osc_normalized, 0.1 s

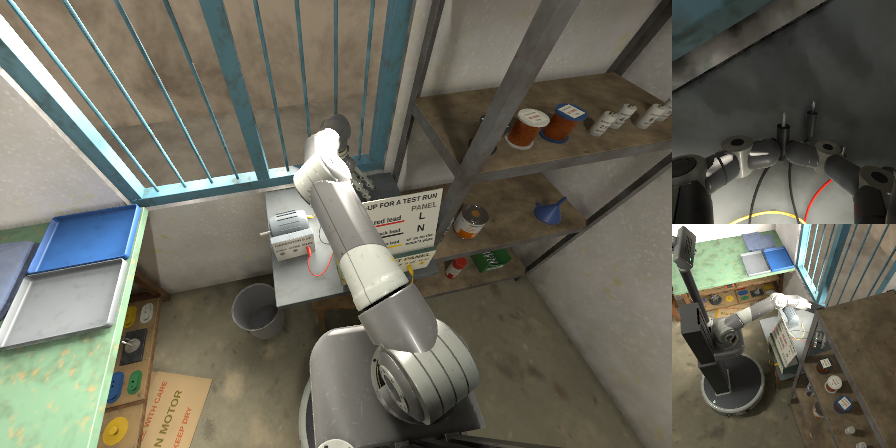R 772 10 39, -6 -12 -99, -43 -89 14, 4, tips 0 -16 158, 30 112 167, 0 12 160, -30 110 167. Base. Camera 12 147 870, 58 -8 -81, -13 -99 0

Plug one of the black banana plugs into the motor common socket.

[-0.027, 0.025, 0.036, -0.007, 0.001, 0.021, 1.00, 0.000, 0.006, -0.003, 0.000, -0.010, 0.003, 0.000, -0.004, -0.006, 0.000, 0.000, 0.000, 0.000, 0.000, 0.000]
